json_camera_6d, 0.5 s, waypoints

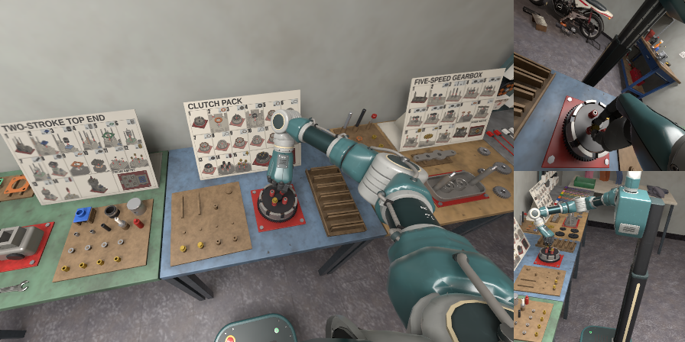R 89 55 740, 1 59 81, -13 80 -59, 0, tips 15 36 124, 16 58 125, 7 45 63, -10 42 56, -22 42 51. Base. Head -11 53. Camera 1527, 0 -60 -80
{"arm": {"position": [0.089, 0.055, 0.740], "rotation": [0.991, 0.106, -0.084, -0.135, 0.799, -0.586], "gripper": 0.000, "thumb": [0.015, 0.036, 0.124], "index": [0.016, 0.058, 0.125], "middle": [0.007, 0.045, 0.063], "ring": [-0.010, 0.042, 0.056], "little": [-0.022, 0.042, 0.051]}, "base": [0.000, 0.000, 0.000], "head": [-0.192, 0.924]}

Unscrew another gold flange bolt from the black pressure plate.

{"arm": {"position": [0.090, 0.055, 0.739], "rotation": [0.694, 0.576, -0.432, -0.720, 0.563, -0.406], "gripper": 0.005, "thumb": [0.014, 0.032, 0.124], "index": [0.015, 0.061, 0.125], "middle": [0.007, 0.045, 0.063], "ring": [-0.010, 0.041, 0.056], "little": [-0.021, 0.041, 0.051]}, "base": [0.000, 0.000, 0.000], "head": [-0.193, 0.924]}
